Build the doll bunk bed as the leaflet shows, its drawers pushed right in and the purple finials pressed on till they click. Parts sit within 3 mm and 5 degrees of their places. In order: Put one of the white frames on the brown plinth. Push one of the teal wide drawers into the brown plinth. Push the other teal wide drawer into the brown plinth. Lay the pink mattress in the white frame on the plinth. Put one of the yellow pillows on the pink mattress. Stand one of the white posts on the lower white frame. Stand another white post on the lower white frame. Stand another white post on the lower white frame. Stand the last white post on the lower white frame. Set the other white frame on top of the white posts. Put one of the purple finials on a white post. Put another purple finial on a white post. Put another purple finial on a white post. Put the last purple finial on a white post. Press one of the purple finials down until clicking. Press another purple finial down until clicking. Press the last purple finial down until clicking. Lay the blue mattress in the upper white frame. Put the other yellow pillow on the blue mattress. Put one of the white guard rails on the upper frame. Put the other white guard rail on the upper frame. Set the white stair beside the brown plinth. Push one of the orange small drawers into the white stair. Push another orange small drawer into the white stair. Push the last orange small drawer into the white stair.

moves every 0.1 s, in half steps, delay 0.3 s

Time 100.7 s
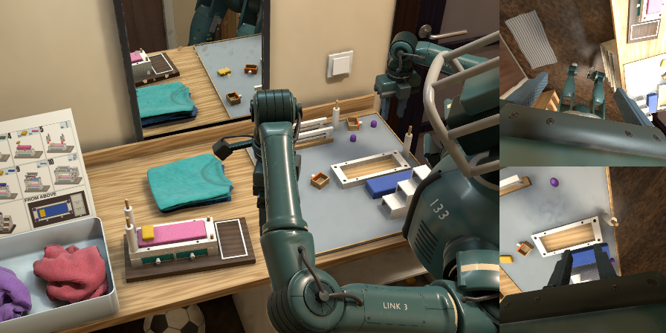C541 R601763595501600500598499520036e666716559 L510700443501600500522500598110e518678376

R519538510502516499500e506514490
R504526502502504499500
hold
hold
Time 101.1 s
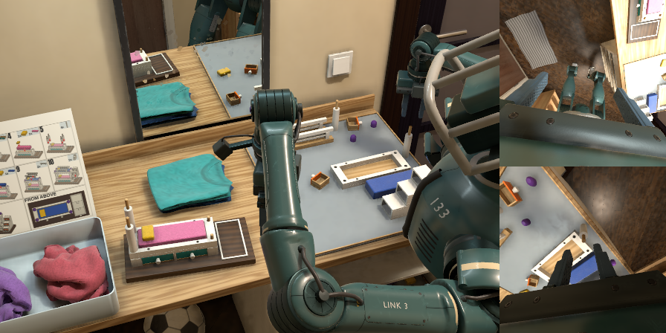C541 R616770603501600499598499479036e672719553 L510700443500600500522500598110e518678376

hold
R497520499
R497542499
R497556499
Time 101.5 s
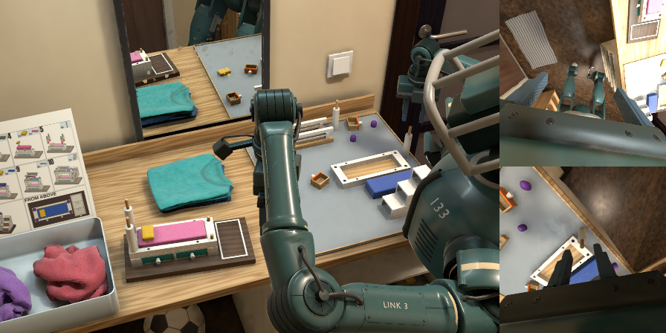C541 R616772603501600499598499478036e672719553 L510700443500600500522500598110e518677376

R497558499e497516499
R499554498e496516500
R500546500e497512499
R500538500e497510499
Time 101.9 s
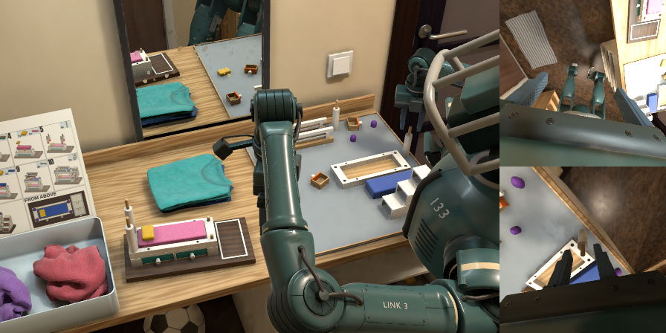C541 R615783603502600499598498479036e672721553 L510700443500600500522500598110e518678376

R500528500
R500516500
hold
hold
